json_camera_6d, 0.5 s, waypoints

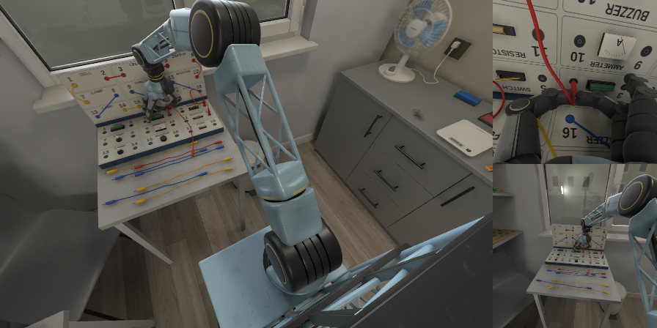R -382 -264 979, -10 49 87, -87 38 -32, 4, tips 0 -16 158, 30 96 176, 0 11 160, -30 95 176. Base. Camera 691, 0 -60 -80
{"arm": {"position": [-0.382, -0.264, 0.979], "rotation": [0.482, 0.786, -0.387, -0.870, 0.379, -0.315], "gripper": 0.004, "thumb": [0.000, -0.016, 0.158], "index": [0.030, 0.096, 0.176], "middle": [0.000, 0.011, 0.160], "ring": [-0.030, 0.095, 0.176]}, "base": [0.000, 0.000, 0.000]}

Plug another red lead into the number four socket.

{"arm": {"position": [-0.381, -0.254, 0.993], "rotation": [0.481, 0.786, -0.388, -0.871, 0.376, -0.317], "gripper": 0.000, "thumb": [0.000, -0.002, 0.150], "index": [0.030, 0.096, 0.176], "middle": [0.000, -0.010, 0.147], "ring": [-0.030, 0.095, 0.176]}, "base": [0.000, 0.000, -0.001]}
